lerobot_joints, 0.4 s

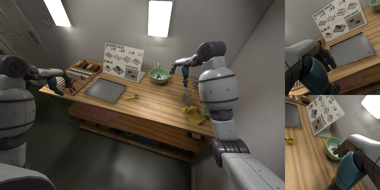R joints 52 15 -15 103 36 -98 -8, 740 -122 254, 0 0 -100, 82 57 0, 119, tips 21 -14 152, 30 130 154, 6 130 155. L joints 19 37 31 121 46 -101 -3, 522 539 254, 0 0 -100, -100 0 0, 42, tips 21 -27 153, 34 -89 154, 9 -89 154. Torso joints 539. Base. Camera 145 13 697, 67 12 -73, 17 -99 0
{"right_j1.pos": 51.8, "right_j2.pos": 15.1, "right_j3.pos": -14.5, "right_j4.pos": 102.6, "right_j5.pos": 36.3, "right_j6.pos": -97.9, "right_j7.pos": -7.6, "right_grip.pos": 100, "right_thumb_x.pos": 21.3, "right_thumb_y.pos": -13.5, "right_thumb_z.pos": 151.9, "right_index_x.pos": 29.9, "right_index_y.pos": 129.6, "right_index_z.pos": 153.6, "right_middle_x.pos": 5.8, "right_middle_y.pos": 130.3, "right_middle_z.pos": 154.5, "left_j1.pos": 18.9, "left_j2.pos": 37.0, "left_j3.pos": 31.1, "left_j4.pos": 120.8, "left_j5.pos": 46.3, "left_j6.pos": -101.0, "left_j7.pos": -2.7, "left_grip.pos": 36, "left_thumb_x.pos": 21.1, "left_thumb_y.pos": -26.6, "left_thumb_z.pos": 152.9, "left_index_x.pos": 33.9, "left_index_y.pos": -89.4, "left_index_z.pos": 154.4, "left_middle_x.pos": 8.8, "left_middle_y.pos": -89.2, "left_middle_z.pos": 154.4, "t1.pos": 539.0, "forward.pos": 0.0, "left.pos": 0.0, "turn_left.pos": 0.0}

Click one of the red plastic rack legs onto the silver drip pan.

{"right_j1.pos": 51.9, "right_j2.pos": 15.1, "right_j3.pos": -14.6, "right_j4.pos": 102.5, "right_j5.pos": 36.2, "right_j6.pos": -97.9, "right_j7.pos": -7.6, "right_grip.pos": 100, "right_thumb_x.pos": 21.3, "right_thumb_y.pos": -13.4, "right_thumb_z.pos": 152.0, "right_index_x.pos": 30.0, "right_index_y.pos": 129.5, "right_index_z.pos": 153.6, "right_middle_x.pos": 5.7, "right_middle_y.pos": 130.2, "right_middle_z.pos": 154.5, "left_j1.pos": 18.9, "left_j2.pos": 37.0, "left_j3.pos": 31.1, "left_j4.pos": 120.7, "left_j5.pos": 46.3, "left_j6.pos": -101.0, "left_j7.pos": -2.7, "left_grip.pos": 36, "left_thumb_x.pos": 21.1, "left_thumb_y.pos": -26.4, "left_thumb_z.pos": 152.9, "left_index_x.pos": 34.1, "left_index_y.pos": -89.7, "left_index_z.pos": 154.6, "left_middle_x.pos": 8.7, "left_middle_y.pos": -89.4, "left_middle_z.pos": 154.4, "t1.pos": 539.0, "forward.pos": 12.9, "left.pos": 40.1, "turn_left.pos": -1.7}
